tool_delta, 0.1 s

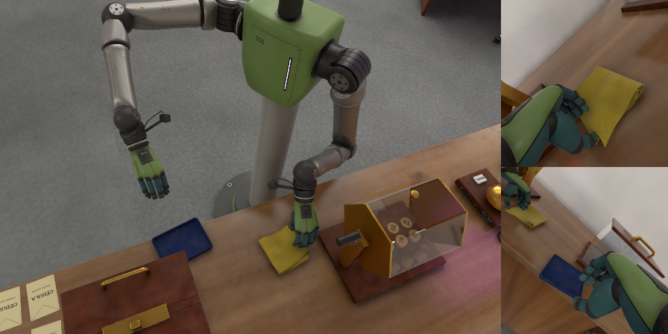R -208 943 562, 12 97 -22, 50 -25 -83, 28, tips 15 25 124, 21 69 125, 4 69 125, -13 68 122, -28 71 109. L 212 1077 480, -6 100 -8, -16 7 98, 39, tips 15 -20 124, 21 -74 125, 4 -74 125, -13 -75 122, -28 -77 109. Camera 1094, 5 82 57, 100 -6 0

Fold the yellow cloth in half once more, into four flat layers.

R500500500500500500501t500499500i500501500m500500500r500500500l500501500 L500500500500500500501t500500500i500499500m500500500r500501500l500500500
